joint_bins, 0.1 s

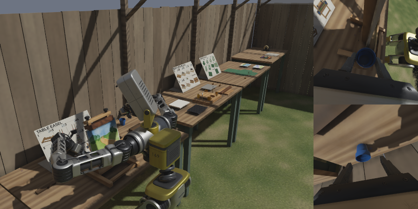R joints 98 43 -124 54 92 -38 34, 674 -441 93, 58 -17 -80, 28 96 1, 82. L joints 106 78 -104 113 -47 75 -56, 349 225 187, -14 -64 -75, -98 0 18, 55. Torso joints 308. Base. Camera -760 1025 1036, 55 -75 -38, -81 -59 0

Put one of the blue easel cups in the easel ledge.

128 128 128 128 128 128 128 191 127 128 128 128 127 127 127 104 128 128 128 128
